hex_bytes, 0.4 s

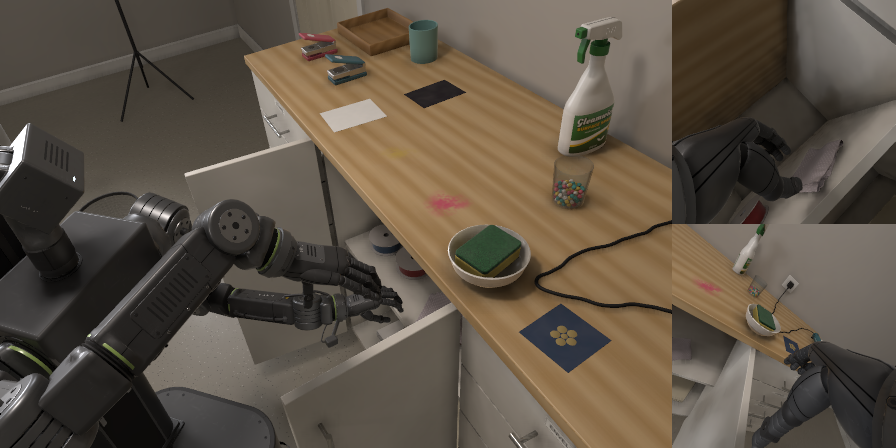R -67 579 537, 17 98 2, 98 -17 9, 81, tips 13 -10 103, 18 89 104, 3 90 105, -11 90 102, -24 88 86. L 7 1005 854, 68 72 13, -71 70 -13, 31, tips 12 -18 105, 18 -61 106, 3 -61 105, -11 -61 102, -23 -63 92. Camera 1562, -8 64 76, 99 13 0

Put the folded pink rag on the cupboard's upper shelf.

80080080080080080000080080080080080080080080080080080080080080080095B88F6AF7FB84C84D0007FF9157F68016FB7F67FF6E38027FF6EB8027F570D7B4
